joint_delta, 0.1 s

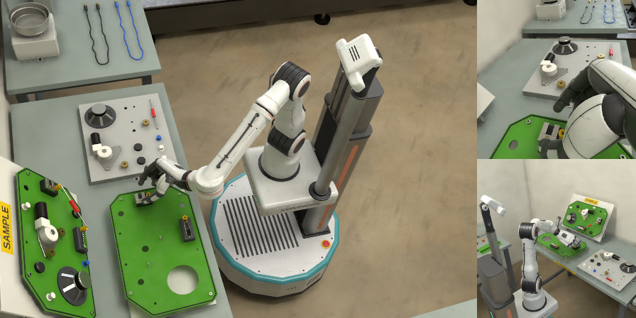R joints -35 5 114 -81 79 143, 615 132 93, 65 2 -76, 3 -100 0, 33, tips 22 28 177, 21 104 178, 9 61 100, -14 58 87, -31 57 78. Torso joints 331. Base. Camera 689 1105 1601, -23 -55 -80, -96 26 9

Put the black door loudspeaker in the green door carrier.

R500498497500505494501t500500500i500500500m500500503r501498505l501499505 B500500500
